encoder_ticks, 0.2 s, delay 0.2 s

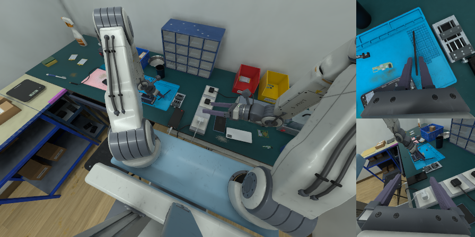R joints 5 36 141 92 64 27, 582 7 218, 13 89 -44, 88 -30 -36, 80. L joints 34 57 115 114 26 14, 702 349 22, 47 -17 -87, -34 -94 0, 18. Torso joints 730. Camera 221 25 694, 45 18 -87, 38 -93 0
2106,2459,3652,3090,2773,2352,80,2432,2701,3355,3343,2346,2209,18,730

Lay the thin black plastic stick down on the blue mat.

2106,2459,3652,3090,2773,2352,80,2439,2559,3451,3245,2331,2310,54,730
